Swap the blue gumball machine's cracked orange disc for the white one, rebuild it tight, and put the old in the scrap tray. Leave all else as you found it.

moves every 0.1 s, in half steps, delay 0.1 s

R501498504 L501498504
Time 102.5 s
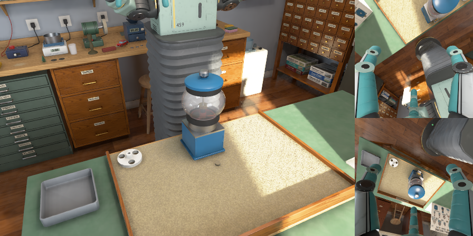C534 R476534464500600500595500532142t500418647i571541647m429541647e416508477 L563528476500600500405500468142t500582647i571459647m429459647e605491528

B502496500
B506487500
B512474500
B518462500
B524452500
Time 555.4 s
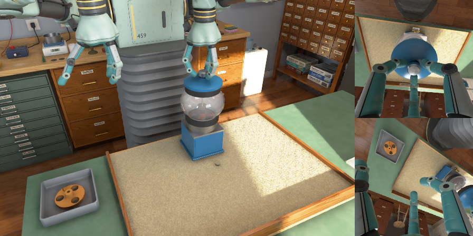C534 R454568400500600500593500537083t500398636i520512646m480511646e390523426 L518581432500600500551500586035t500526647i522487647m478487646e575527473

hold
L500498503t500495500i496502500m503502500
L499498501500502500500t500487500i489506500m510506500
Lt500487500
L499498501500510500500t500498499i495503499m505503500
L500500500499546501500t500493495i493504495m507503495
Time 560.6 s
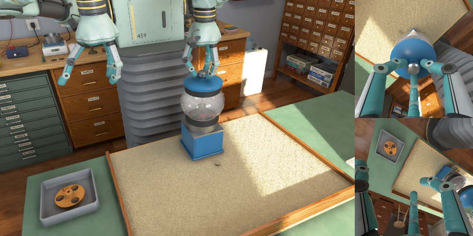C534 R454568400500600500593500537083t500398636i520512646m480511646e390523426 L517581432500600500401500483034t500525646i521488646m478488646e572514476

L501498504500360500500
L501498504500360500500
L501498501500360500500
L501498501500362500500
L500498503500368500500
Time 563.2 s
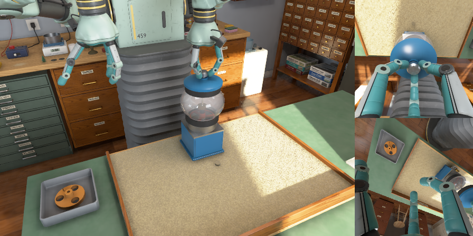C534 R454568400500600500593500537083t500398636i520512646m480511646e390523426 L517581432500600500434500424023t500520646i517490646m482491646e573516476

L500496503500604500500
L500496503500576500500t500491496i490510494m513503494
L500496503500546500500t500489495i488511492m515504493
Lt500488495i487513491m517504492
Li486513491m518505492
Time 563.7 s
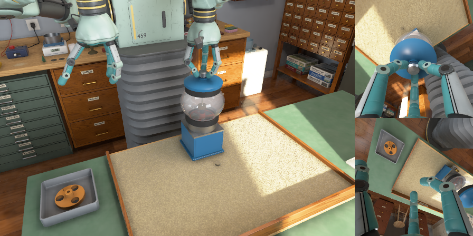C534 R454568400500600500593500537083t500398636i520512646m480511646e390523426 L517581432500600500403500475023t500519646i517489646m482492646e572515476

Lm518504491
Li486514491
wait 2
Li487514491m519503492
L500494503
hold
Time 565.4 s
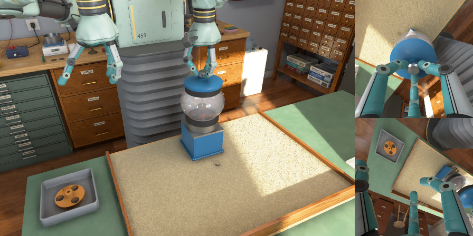C534 R454568400500600500593500537083t500398636i520512646m480511646e390523426 L518581432500600501400500508023t500519646i517489646m482492646e572514476

L500494500499506501500
L500494500499528499500
L500494500499550499500
L500494500499550499500
hold
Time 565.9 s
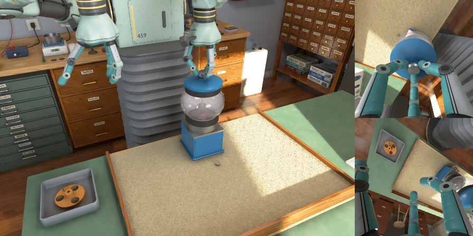C534 R454568400500600500593500537083t500398636i520512646m480511646e390523426 L518581432500600500402500522023t500519646i517490646m483491646e572514476

hold
Li488516491m521500491
L499494501499504501500
hold
hold
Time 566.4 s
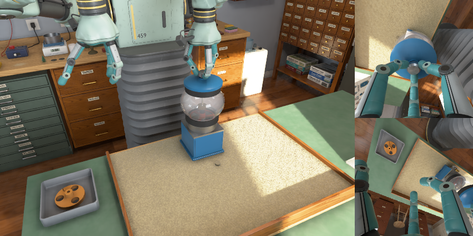C534 R454568400500600500593500537083t500398636i520512646m480511646e390523426 L518581432500600500405500532023t500519646i517490646m483491646e572513476

L499496501500532500500
L499496501500556500500
L499496501500556500500
hold
hold
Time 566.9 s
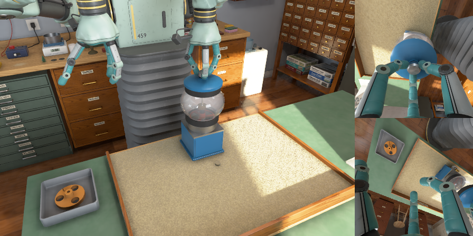C534 R454568400500600500593500537083t500398636i520512646m480511646e390523426 L518581432500600500414500552023t500519646i516489646m486486645e572513476

Lt500487494i490517491m513509492
hold
hold
Lt500493497i494507496m507505496
L499494504t500499500i500500501m500499500
Lt500501500i501499500m499499500
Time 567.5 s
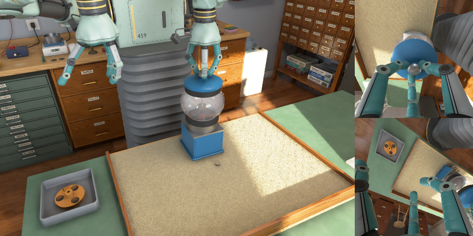C534 R454568400500600500593500537083t500398636i520512646m480511646e390523426 L518581432500600500417500555023t500520646i515489645m486486645e572513476

L501494504t500503500i503500500m499498500
L501486504t500504499i504499499m498498499
L501472504t500508500i508497500m493498500
L501450504t500515500i516493500m483495500
L500428506t500516501i516493501m482495501
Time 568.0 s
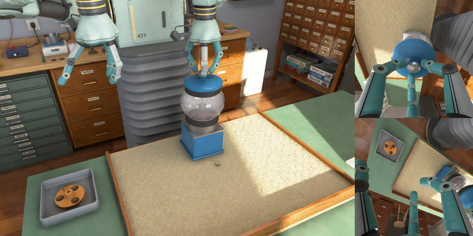C534 R454568400500600500593500537083t500398636i520512646m480511646e390523426 L518578432500600500417500556036t500527646i521486646m481483646e571512477

L501408518t500512500m487497500
L505394537m493499500
L509392561
L513398579
L516412588
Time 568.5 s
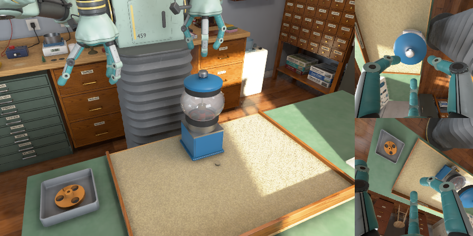C534 R454568400500600500593500537083t500398636i520512646m480511646e390523426 L518561437500600500417500556066t500541647i535480647m465479646e571503483

L517424587
L516440574
L512456555
L508472534
hold
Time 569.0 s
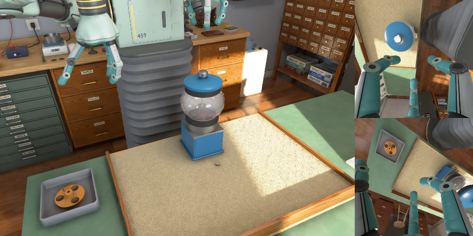C534 R454568400500600500593500537083t500398636i520512646m480511646e390524426 L521548451500600500417500556066t500541646i535480647m465479646e576495495

hold
hold
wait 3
L501500504
hold
hold
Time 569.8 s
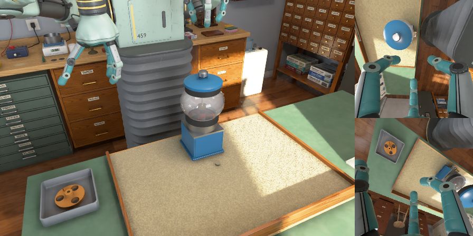C534 R454568400500600500593500537083t500398636i520512646m480511646e390524426 L522547452500600500417500556066t500541646i535480647m465479646e576494496

hold
hold
hold
hold
hold
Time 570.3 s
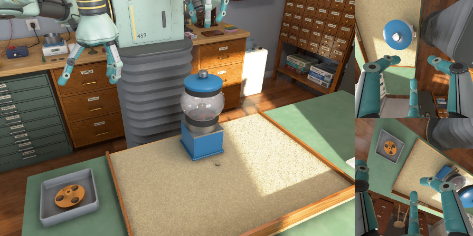C534 R454568400500600500593500537083t500398636i520512646m480511646e390523426 L522547452500600500417500556066t500541646i535480647m465479646e576494496

hold
hold
hold
hold
hold
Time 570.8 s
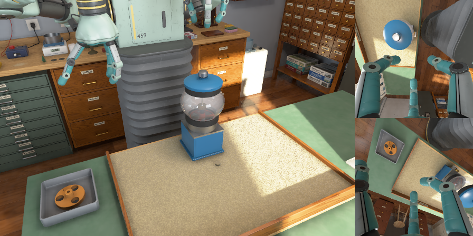C534 R454568400500600500593500537083t500398636i520512646m480511646e390523426 L522547452500600500417500556066t500541646i535480647m465479646e576494496

done
